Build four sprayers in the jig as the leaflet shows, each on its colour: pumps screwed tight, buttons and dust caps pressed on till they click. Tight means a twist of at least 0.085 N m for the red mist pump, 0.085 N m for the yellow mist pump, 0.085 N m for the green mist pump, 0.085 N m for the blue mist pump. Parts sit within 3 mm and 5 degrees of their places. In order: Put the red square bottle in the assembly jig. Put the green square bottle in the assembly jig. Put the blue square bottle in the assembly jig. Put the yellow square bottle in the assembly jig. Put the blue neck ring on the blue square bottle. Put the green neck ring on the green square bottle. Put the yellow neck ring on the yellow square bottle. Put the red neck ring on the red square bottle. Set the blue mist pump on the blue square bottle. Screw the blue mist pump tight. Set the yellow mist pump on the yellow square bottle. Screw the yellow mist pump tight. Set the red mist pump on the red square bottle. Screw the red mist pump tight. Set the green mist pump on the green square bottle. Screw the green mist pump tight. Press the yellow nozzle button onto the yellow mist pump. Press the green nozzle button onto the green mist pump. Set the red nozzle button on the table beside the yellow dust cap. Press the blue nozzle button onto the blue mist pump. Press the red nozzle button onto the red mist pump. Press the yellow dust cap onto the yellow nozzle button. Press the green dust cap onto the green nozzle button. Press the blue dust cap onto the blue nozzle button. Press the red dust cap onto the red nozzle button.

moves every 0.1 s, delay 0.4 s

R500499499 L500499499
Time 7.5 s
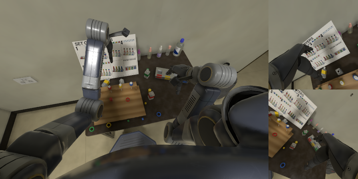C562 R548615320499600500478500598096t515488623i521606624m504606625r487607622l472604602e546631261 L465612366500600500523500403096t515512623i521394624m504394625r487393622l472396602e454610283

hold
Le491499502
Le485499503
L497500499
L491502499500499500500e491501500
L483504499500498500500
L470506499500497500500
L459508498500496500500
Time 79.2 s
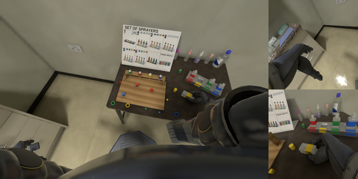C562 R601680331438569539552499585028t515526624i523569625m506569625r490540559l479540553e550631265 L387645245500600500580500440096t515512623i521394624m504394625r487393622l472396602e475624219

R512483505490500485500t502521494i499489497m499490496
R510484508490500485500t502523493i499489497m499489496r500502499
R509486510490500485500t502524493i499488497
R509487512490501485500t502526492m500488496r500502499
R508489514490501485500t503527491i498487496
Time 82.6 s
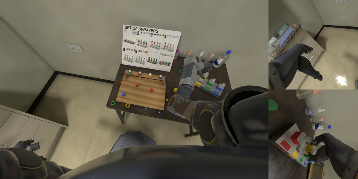C562 R627663365556573461557500582028t515525624i524568625m507568625r490543556l478542551e553622291 L387645244500600500580500440096t515512623i521394624m504394625r487393622l472396602e475624219

R499500500500500498500
R499501500500499498500
R499504499
R499505499
R499505499
R499504500
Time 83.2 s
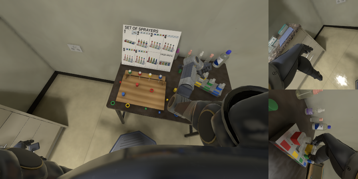C562 R627663365558572461556499583028t515525624i524568625m507568625r490543556l478542551e553622291 L387645244500600500580500440096t515512623i521394624m504394625r487393622l472396602e475624219

R500504499
R500504499
R500504499
R499503499
R499504499
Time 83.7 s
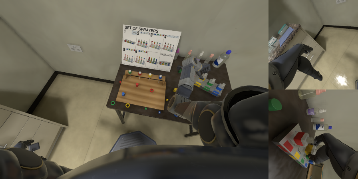C562 R627666365558572462556499583028t515525624i524568625m507568625r490543556l478542551e553622291 L387645244500600500580500440096t515512623i521394624m504394625r487393622l472396602e475624219

R499505499
R500504499
R500503499
hold
hold
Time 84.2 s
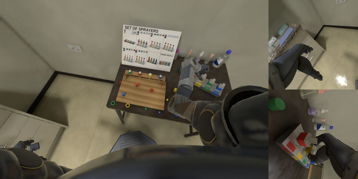C562 R627668365558572461556499583028t515525624i524568625m507568625r490543556l478542551e554622291 L387645244500600500580500440096t515512623i521394624m504394625r487393622l472396602e475624219

R500500499t502513497i499494498m500494498
Rt500499500i500499500m500499500
Rt500498500i500501500m500501500
Rt500498500i500503500m500503500
Rt500497500i500504500m500504500
Rt500493500i500508500m500508500r500499502l500499501
Ri500507500m500507500r500496503l500500503
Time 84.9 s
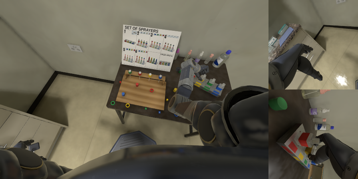C562 R627669365558572462556499583031t515522624i524569625m507569625r490543556l478542551e554622291 L387645245500600500580500440096t515512623i521394624m504394625r487393622l472396602e476624219

Rr500499505l500499503
Rr500499504l501498506
Rr500500507
Rr500499505l500500503
Rr500500504l500500502
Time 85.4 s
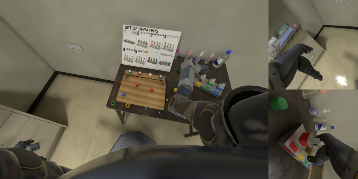C562 R627670365558572461556499583047t515516624i524577625m507578625r490540559l478541553e554622291 L387645244500600500580500440096t515512623i521394624m504394625r487393622l472396602e475624219

R497496501
R493491503r500500501
R488484507l501500501
R482476511
R480474512
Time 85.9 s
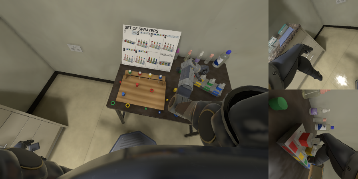C562 R626669365558572461556499583048t515515624i524578625m507578625r490540566l478539559e554622291 L387645244500600500580500440096t515512623i521394624m504394625r487393622l472396602e475624219

R483477510
R485484503502500502500
R484490493504500506500
R483494483505499510500
R481496477507498514500
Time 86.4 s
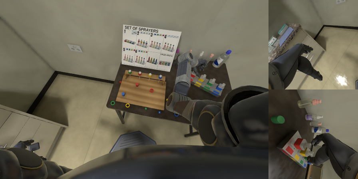C562 R618658371558572462556499583048t515515624i524578625m507578625r490540566l479539560e551620294 L387645244500600500580500440096t515512623i521394624m504394625r487393622l472396602e476624219

R480497473509498516500
R478496472509498516500
R478496471509498516500
R479497471509498516500
R479498471509498516500
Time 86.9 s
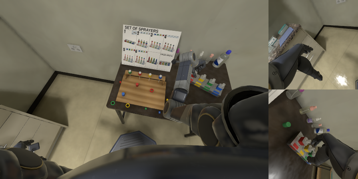C562 R607655363543586473554500584048t515515624i524578625m507578625r490540566l479539560e547626282 L387645244500600500580500440096t515512623i521394624m504394625r487393622l472396602e476624219

R479499471510498516500
R481500474509498515500
R484501478507498513500
R489501483506499510500
R493499489504500507500
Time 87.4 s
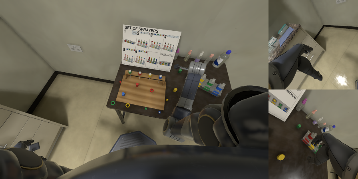C562 R594654348516598491549500587048t515515624i524578625m507578625r490540566l479539560e546631262 L387645245500600500580500440096t515512623i521394624m504394625r487393622l472396602e476624219

R496499494502500504500
hold
hold
R500499499
hold
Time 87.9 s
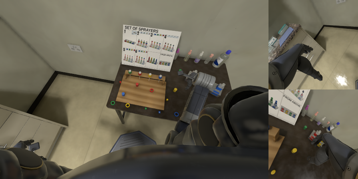C562 R588654341500600501548499588048t515515624i524578625m507578625r490540566l479539560e546631251 L387645245500600500580500440096t515512623i521394624m504394625r487393622l472396602e475624219

Ri499502500
R500500499t500494501i498509502m499489495
Rt500484501i495518501m498474480
Rt500477499i494522499m499468461
Rt501479498i494519497m501478457
Ri495511497m501491470
Rt500494499m501498487
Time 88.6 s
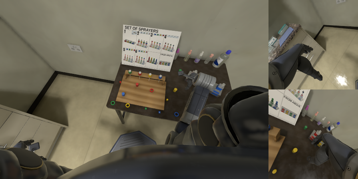C562 R588654340499600501548499588051t515512625i523584626m506572623r490540566l479539560e546631251 L387645245500600500580500440096t515512623i521394624m504394625r487393622l472396602e476624219

Ri499501500m500499495
hold
R500497498m500500499
R499494497
R497496491t500510501i500493501
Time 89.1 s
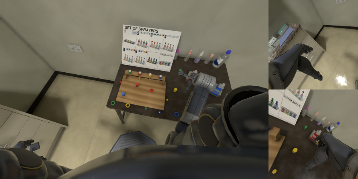C562 R588654340500600501548499588072t515488623i515606624m506544576r490540566l479539560e546631251 L387645245500600500580500440096t515512623i521394624m504394625r487393622l472396602e476624219

R492502480500499500500t500514501i500488501
R488510468500498500500t500514501i500488500
R484519459500497500500i500493499
R482524455500496500500t500504499i500492489
R483525455500496500500t500500497i501488482
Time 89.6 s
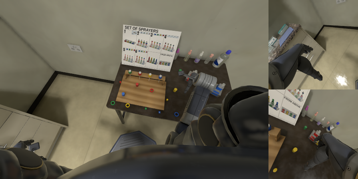C562 R587653337500600501547499588065t515491624i515599626m506543574r490540566l479539560e546631245 L387645245500600500580500440096t515512623i521394624m504394625r487393622l472396602e476624219

R484525456500497501500t501505494i501489484
R484527458500497501500t501510486i500498492
R486529464500497500500t500511484i500497498
R490530473500498500500t500509487
R495526483t499499503i501496499m500500499
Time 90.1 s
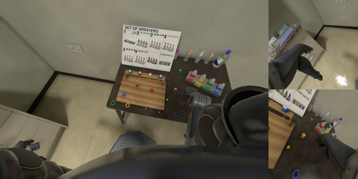C562 R578665315500600501542499591042t515504624i516580613m506543574r490540566l479539560e547618213 L387645245500600500580500440096t515512623i521394624m504394625r487393622l472396602e476624219

R498518492500499500500t499498502i500499500m500500499
R499510498t500502498m500501500
Rm500500501
R500501500
hold
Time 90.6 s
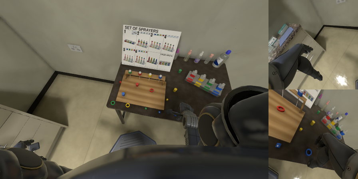C562 R572679300500600501539499592029t516515611i516575608m506544574r490540566l479539560e545609202 L387645245500600500580500440096t515512623i521394624m504394625r487393622l472396602e476624219

hold
hold
hold
R501500501
hold
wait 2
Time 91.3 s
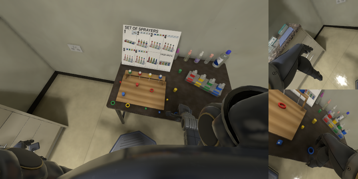C562 R572681299500600501538499593026t516518607i516575608m506544575r490540566l479539560e545609202 L387645245500600500580500440096t515512623i521394624m504394625r487393622l472396602e476624219

R500504500
R500509499
R500512500
R500513500
R500510501
R500506501t501504500i501495500
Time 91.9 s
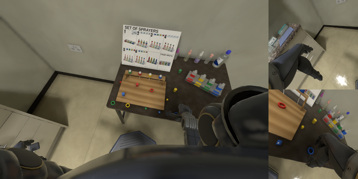C562 R572683300500600501538499593026t516518607i516575608m506544575r490540566l479539560e545609203 L387645245500600500580500440096t515512623i521394624m504394625r487393622l472396602e476624219

R500504499t501511499i501488500
hold
Rt501509500i500495500
Rt500500501
R500504498499499500500t500497500i501497499m500500498r500500499l500500499
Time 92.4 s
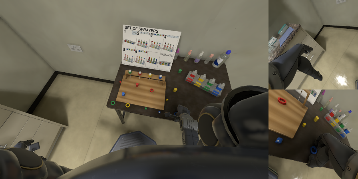C562 R573687300500600501538499593023t516520606i517573607m506544575r490540566l479539560e545611204 L387645245500600500580500440096t515512623i521394624m504394625r487393622l472396602e476624220

Rt500499499i501494498m500500497r500500497l500500497
Rt500501498i501492497
R500503498t500503499i501494498m500500497r500500497
R500501498t500506499i501492498m500500497r500500497l501501498
R500495498m500500497l501501498
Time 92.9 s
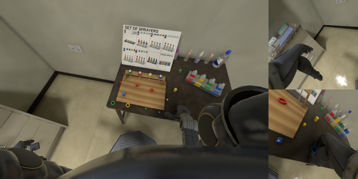C562 R573687300500600501537499593015t517525606i518566607m506544574r490540566l479539559e546611204 L387645245500600500580500440096t515512623i521394624m504394625r487393622l472396602e476624220

R503488500m500500497r500500497l501501498
R513479507i502491497m500500497r500500497l500500498
R524473514500499500500e524505505
R535475520500498500500i502491496m500500497r500501497l500500498e530510513
R543480524500498500500
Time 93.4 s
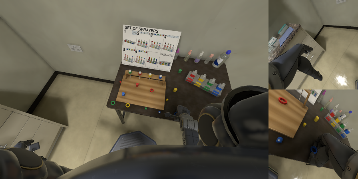C562 R573686300500600501537500593013t517526606i517565608m506544569r490540561l479540555e546610203 L387645245500600500580500440096t515512623i521394624m504394625r487393622l472396602e476624219

R546483526m500500497l500501498
R545485525501498500500
R543485524m500501498r499501499
R541485523501499499500e513517538
R540487521500499499500e520511534
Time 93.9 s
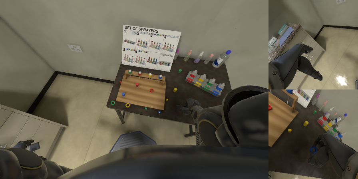C562 R590674310499600500535500594013t518526607i518565608m506544565r490541557l479541552e559617213 L387645245500600500580500440096t515512623i521394624m504394625r487393622l472396602e475624219

R540489520500499499500r500502499e531502527
R541488521501499499500
R544486522501499498500
R547484523501499498500
R549482524501499499500
